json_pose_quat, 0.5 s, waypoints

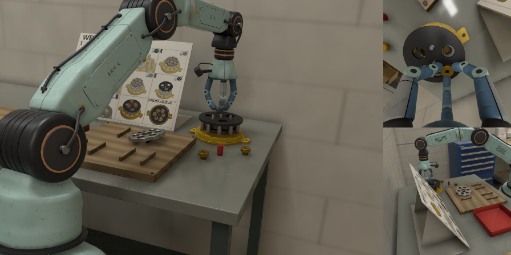R 513 -361 89, 0 0 -100, 100 2 0, 22, tips 0 -19 146, 16 10 146, -17 9 146. Base. Camera -703 -244 409, 95 -3 -31, -1 -100 6
{"arm": {"position": [0.513, -0.361, 0.089], "rotation": [0.000, -0.698, -0.716, -0.001], "gripper": 0.022, "thumb": [0.000, -0.019, 0.146], "index": [0.016, 0.010, 0.146], "middle": [-0.017, 0.009, 0.146]}, "base": [0.000, 0.000, 0.000]}

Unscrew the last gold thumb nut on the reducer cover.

{"arm": {"position": [0.513, -0.361, 0.090], "rotation": [0.001, -0.190, -0.982, -0.001], "gripper": 0.008, "thumb": [0.000, -0.007, 0.140], "index": [0.002, 0.000, 0.138], "middle": [-0.003, 0.002, 0.138]}}
